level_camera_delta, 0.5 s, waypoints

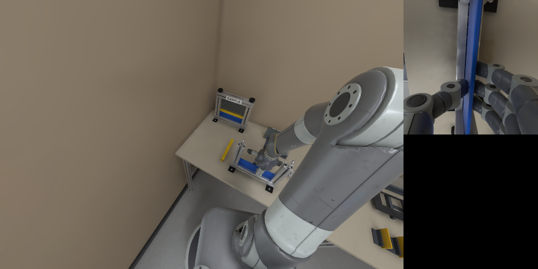R 335 722 364, 5 99 11, 50 -12 86, 0, tips 0 -13 175, 30 10 178, 0 9 178, -30 8 178. Base. Camera 821, 0 76 65, 100 0 0

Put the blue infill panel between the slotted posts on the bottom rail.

R500505500500500500504t500497500i500503500m500503500r500503500 B500500500
